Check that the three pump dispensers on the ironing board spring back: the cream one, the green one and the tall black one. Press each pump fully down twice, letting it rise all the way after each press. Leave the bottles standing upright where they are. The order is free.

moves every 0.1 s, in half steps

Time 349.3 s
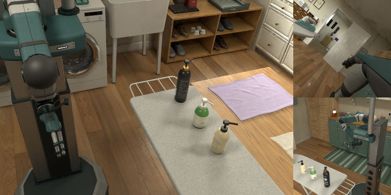C540 R434718433522588458532453418096t515488623i521606624m504606625e435622421

hold
Rt507504501i500503499m500501500
Rt537526501i501509496m500509499
Rt558557487i503525486m500523495
Rt552583467i505531479m500539482
Rt513591452i505531475m500536479
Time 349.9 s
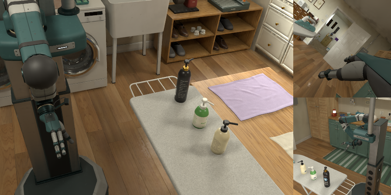C540 R434718433522588458532453418077t572536614i524627613m504629620e435622421

Rt487566462
Ri501503496m500508493
Rt489510495i498495505m500499501
Rt494494506i492472522m500477515
Rt492479512i490441528m500423515
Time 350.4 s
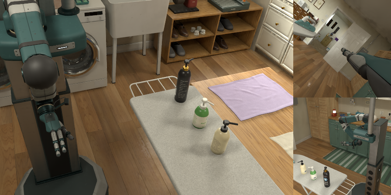C540 R434718433522588458532453418026t560600578i524635606m504646609e435622421

Rt482465511i493419521m501403484
Rt470456500i497435508m502420458
Rt472463493i501462498
Rt479475492i500489498
Rt491489497i500498499
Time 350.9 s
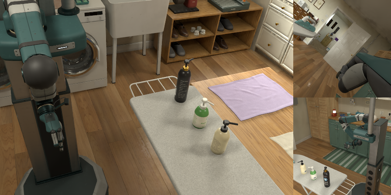C540 R434718433522588458532453418000t527549583i517554626m506544580e435622421

Rt497497498i500497499m501499494
R509490500500496500500t498498499i500494498
R522472501503492501500i500497499
R538458502505486502500t498498499i501496499m500500499
R554448504505480502500i500497499
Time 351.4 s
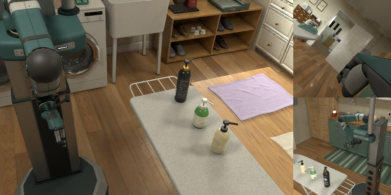C540 R439713434524589461537455419000t522545580i517549625m507543574e440615421

R571444505503476501500
R583442509503472501500i500499500
R589446512503472501500
R593450515503472501500i500501500
R595454516503474501500
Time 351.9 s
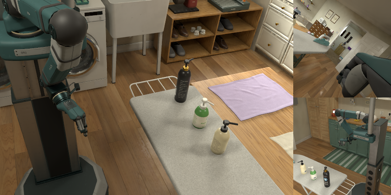C540 R460699436531590470556457429000t521544580i517547624m506543574e457589433

R597456515503474501500
R600458516503476501500i500499500
R601462516504478500500i500498500
R603466515504480500500
R606470516503480503500i500501500
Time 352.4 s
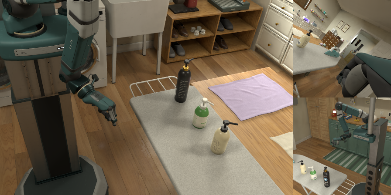C540 R487689440536591480571460442000t521544580i517546624m506543574e464567451

R606474516503480503500
R604478517503482501500
R604480517503484501500i500499500
R606482516503486503500
R604482517503486503500i500499500
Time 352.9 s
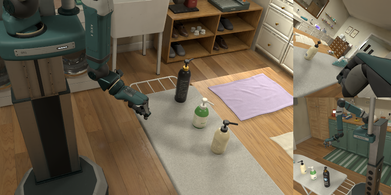C540 R515683444535593488580463452000t521544580i517547624m506543574e466557464

R604482517503488501500i500501500
R606484516503488501500
R608486515501490502500
R608490515502490504500i500502501
R605494514503492503500i500502501
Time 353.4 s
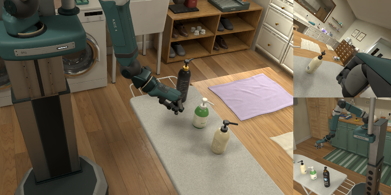C540 R544680448534594493585466461000t521544580i518546624m506543574e469558471

R604494512503492501500
R604494512501492502500
R604494512501492502500
R605496514501494502500
R603500515501494502500
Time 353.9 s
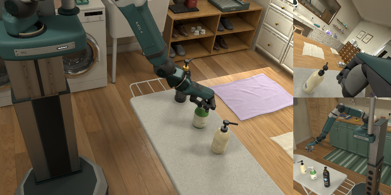C540 R572678452532595497589469466000t521544580i518548624m506543574e476568475

R597504515501494502500
R583506513501496502500
R563504509502498499500
R543504507502498499500
R527504505
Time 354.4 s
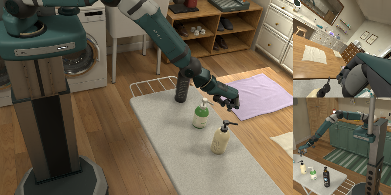C540 R592679455530595500591472469000t521544580i518548624m506543574e482583477

R514502502
hold
hold
R499500498
hold
R499504498
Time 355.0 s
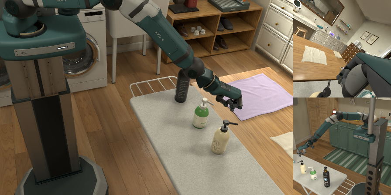C540 R594679455530595500591471469000t521544580i518548624m506543574e482585477

R496518500
R493532499
R493538499
R495538498
R497534499
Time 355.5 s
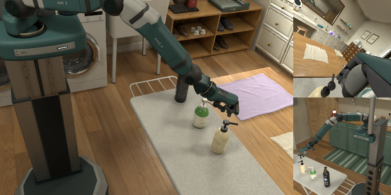C540 R593687455530595500591471469000t521544580i518548624m506543574e483590477

R500532500
R500534500
R500538500
R500538500
R500538500i499501500
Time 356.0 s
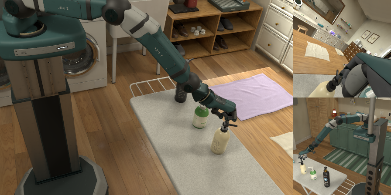C540 R593695455531595500590471469000t521544580i518547624m506543574e484598476

R500530500
hold
hold
Ri499501501
R496520500
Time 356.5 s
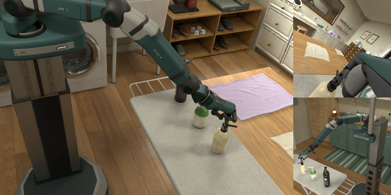C540 R594696455532595499590470469000t521544580i518545624m506543574e484599476

R496502500i499503501
R497482499
R499466498
R499464498i499502501
R500476500
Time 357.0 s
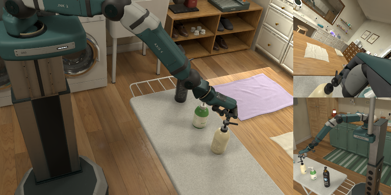C540 R593690455530595500591471469000t521544580i517549625m506543574e484593477

R500494500i500499500
R500520500
R500538500
R499546498
R497544499
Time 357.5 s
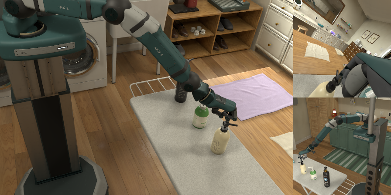C540 R593695455530595500591471469000t521544580i517547624m506543574e484597477

R497532499
hold
hold
R497508499
R497488499
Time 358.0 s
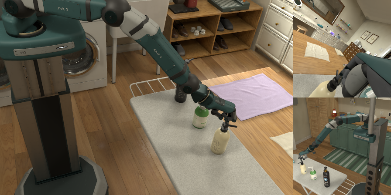C540 R593696455531595500590470469000t521544580i517548625m506543574e484598476

R499468498
R495456504
R489452520500496500500
R482452543500494500500
R470464570500490500500
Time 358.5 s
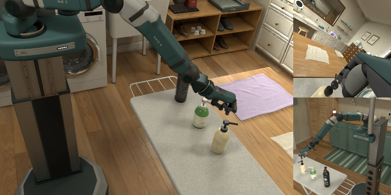C540 R591685459531595500591471471000t521544580i517548624m506543574e483586478

R462478592500488500500
R459496600501486502500
R462508601501484502500
R468512589500486500500
R474512573500488500500
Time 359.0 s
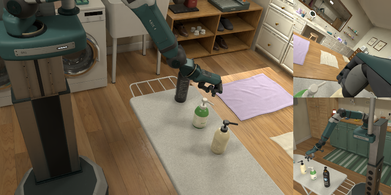C540 R581684484531595503594470482000t521544580i517548624m506543574e481575489

R483510554501492502500
R488508536501494502500
R494504520
hold
hold
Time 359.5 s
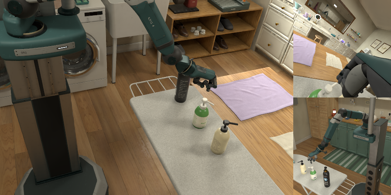C540 R578686492530595505595471487000t521544580i517548624m506543574e481574492

hold
R496518502
R493536503
R495544504
R501542502
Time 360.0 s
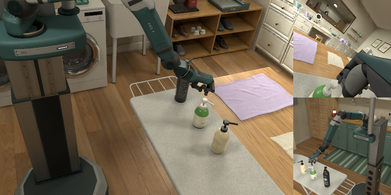C540 R578693493529595505595471487000t521544580i517548624m506543574e483578493

R500540500
R497540499
R499538498
R499536498
R499528498
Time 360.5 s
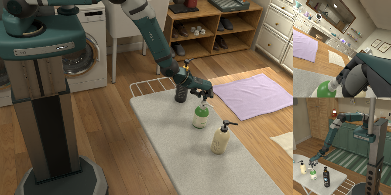C540 R578700493531595505594470487000t521544580i517547624m506543574e485586492

hold
hold
R497504499
R497482499
R499466498i500501500
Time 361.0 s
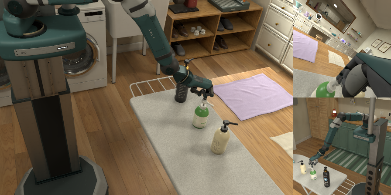C540 R578697493530595505595471487000t521544580i517547624m506543574e484584493

R498464501i500501500
R498474501
R500492500
R502518499
R502538499
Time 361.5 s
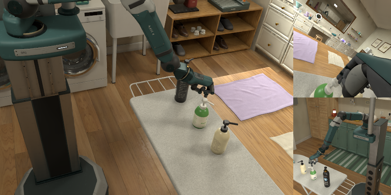C540 R578696493529595505595471487000t521544580i517548624m506543574e484581493

R499546498
R497544499i499503501
R497532499
R495526498
hold
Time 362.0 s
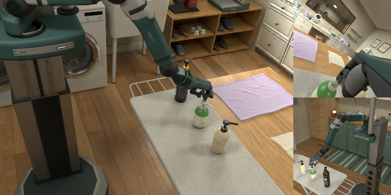C540 R578700493531595505594470487000t521544580i517548624m506543574e485586493

hold
R499508498i500502501
R499490498
R501472497
R497458499i500498499
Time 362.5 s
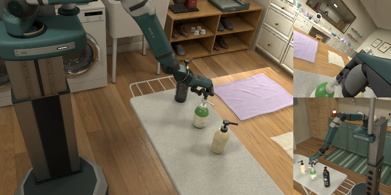C540 R578696493530595505595471487000t521544580i517549625m506543574e484583492

R495446504
R495432513500498500500i500499499
R491418524500496500500i500500501
R485406535500494500500i500501501
R479412551500492500500
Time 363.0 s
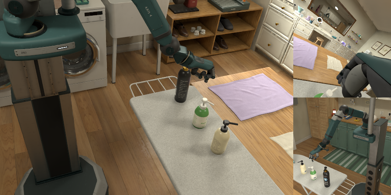C540 R575675499530595506595470490000t521544580i517548624m506543574e478566495

R473424567500488500500
R467444578499486503500
R463460589499484503500
R462480596500484500500
R465494597500484500500
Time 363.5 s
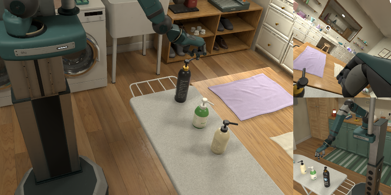C540 R566664521529595510596471503000t521544580i517548624m506543574e470553504

R469506587501484502500
R475510571501488502500
R479508551500492500500
R484504533500494500500
R491502519
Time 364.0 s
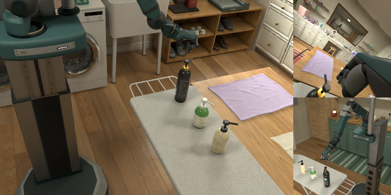C540 R561665535527595512595471512000t521544580i517548624m506543574e469553510

hold
hold
hold
R499520503500500500500
R497538503
R499546503
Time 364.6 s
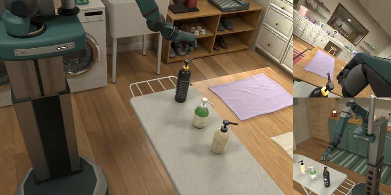C540 R560670536527595512595472512000t521544580i517548624m506543574e470555511

R500544500
R500540500
R498538501
R500536500
R500534500500500500500
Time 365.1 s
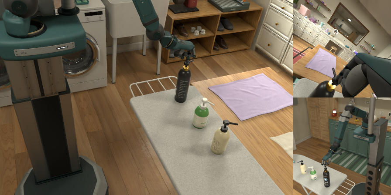C540 R560679536528595513595471512000t521544580i517547624m506543574e475563512

R498528501
Ri499502501
hold
R500524500
R499520498
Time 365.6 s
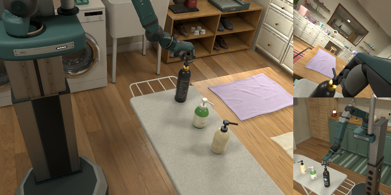C540 R560680536529595513595470512000t521544580i517547624m506543574e475563513

R499504498i499502501
R497484499
R498466501
R498464501
R498474501
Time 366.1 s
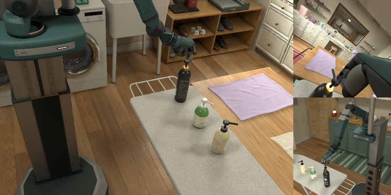C540 R560674536527595513595471512000t521544580i517549625m506543574e472559512

R498492501i500499500
R501518502
R501536502
R500544500
R502542499
